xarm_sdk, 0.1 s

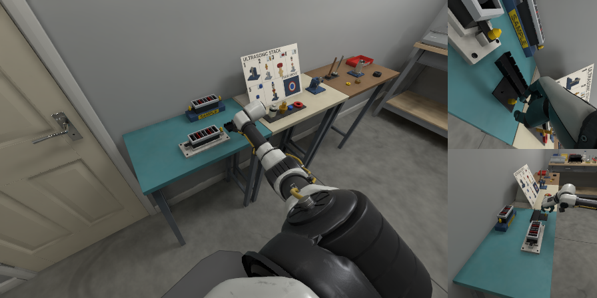R 510 -648 47, -9 -49 -86, 98 -17 0, 11, tips 15 28 124, 15 65 125, 6 43 74, -10 40 66, -22 39 60. Base. Head -41 47. Camera 53 -59 652, 51 -45 -73, -66 -75 0
arm.set_servo_cartesian([510.5, -648.3, 47.4, -179.7, 30.1, 80.1])
arm.set_gripper_position(100)
arm.move_thumb(15.2, 27.9, 124.2)
arm.move_index(15.3, 65.4, 125.3)
arm.move_middle(6.2, 43.1, 73.9)
arm.move_ring(-10.2, 40.0, 66.2)
arm.move_little(-21.7, 38.7, 59.8)
base.move(0.0, 0.0, 0.0)
head.move(-41.3, 46.9)

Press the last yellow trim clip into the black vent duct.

arm.set_servo_cartesian([511.0, -648.4, 48.1, -179.9, 30.3, 80.1])
arm.set_gripper_position(102)
arm.move_thumb(15.2, 27.8, 124.2)
arm.move_index(15.2, 65.0, 125.3)
arm.move_middle(6.0, 43.3, 73.8)
arm.move_ring(-10.2, 39.9, 66.2)
arm.move_little(-21.2, 38.7, 59.3)
